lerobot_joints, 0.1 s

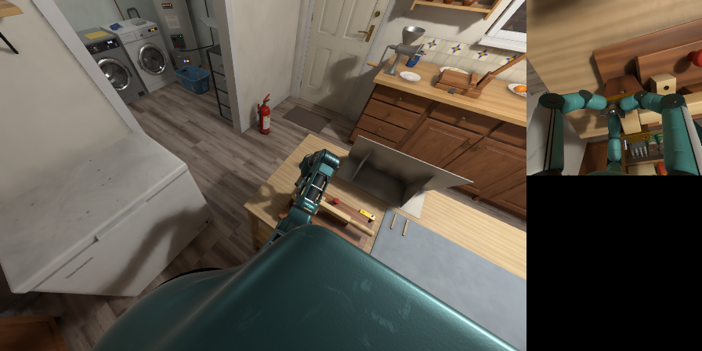R joints 83 36 78 24 -81 145, 186 -528 125, 0 1 -100, -70 71 0, 24, tips 0 -21 136, 16 9 136, -19 11 136. Torso joints 765. Base. Head -53 54. Camera 74 -59 791, 35 -47 -81, -80 -60 0
{"j1.pos": 83.4, "j2.pos": 35.8, "j3.pos": 77.7, "j4.pos": 23.7, "j5.pos": -81.2, "j6.pos": 145.4, "grip.pos": 17, "thumb_x.pos": 0.0, "thumb_y.pos": -21.3, "thumb_z.pos": 136.0, "index_x.pos": 15.8, "index_y.pos": 9.1, "index_z.pos": 135.6, "middle_x.pos": -19.1, "middle_y.pos": 11.0, "middle_z.pos": 136.3, "t1.pos": 765.2, "forward.pos": 0.0, "left.pos": 0.0, "turn_left.pos": 0.0, "pan.pos": -53.0, "tilt.pos": 54.0}

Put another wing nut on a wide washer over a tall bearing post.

{"j1.pos": 83.4, "j2.pos": 35.8, "j3.pos": 77.7, "j4.pos": 23.7, "j5.pos": -81.2, "j6.pos": 145.4, "grip.pos": 37, "thumb_x.pos": 0.0, "thumb_y.pos": -36.5, "thumb_z.pos": 142.6, "index_x.pos": 33.0, "index_y.pos": 19.2, "index_z.pos": 144.2, "middle_x.pos": -33.7, "middle_y.pos": 19.6, "middle_z.pos": 145.8, "t1.pos": 765.2, "forward.pos": 0.0, "left.pos": 0.0, "turn_left.pos": 0.0, "pan.pos": -52.9, "tilt.pos": 53.9}
